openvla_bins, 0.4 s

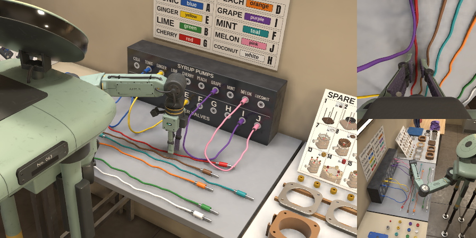R -21 100 1535, -5 85 52, -37 47 -80, 16. Base. Camera 923, 4 -85 -52

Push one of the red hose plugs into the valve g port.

128 135 132 128 128 128 34 128 128 128
